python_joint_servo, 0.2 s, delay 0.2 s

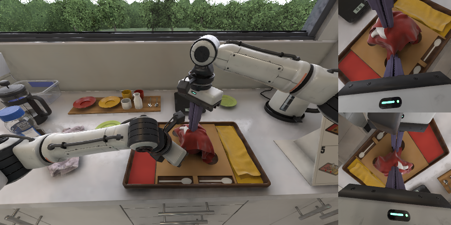R joints 94 26 -82 87 93 -100 -67, 493 -110 125, -1 0 -100, 78 63 -1, 2. L joints 70 21 -80 114 52 -76 44, 443 -58 35, 36 -38 -85, -72 -69 0, 2. Torso joints 339. Base. Head -3 39. Camera 156 -5 469, 78 -4 -63, -5 -100 0
right.servo_j([1.633, 0.459, -1.437, 1.524, 1.625, -1.738, -1.174])
right.gripper.move(0.002)
left.servo_j([1.215, 0.374, -1.405, 1.988, 0.901, -1.329, 0.769])
left.gripper.move(0.002)
torso.move(0.339)
base.move(0.000, 0.000, 0.000)
head.move(-0.053, 0.680)

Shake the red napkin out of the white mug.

right.servo_j([1.653, 0.466, -1.416, 1.479, 1.643, -1.766, -1.271])
right.gripper.move(0.000)
left.gripper.move(0.006)
base.move(0.000, 0.000, 0.001)
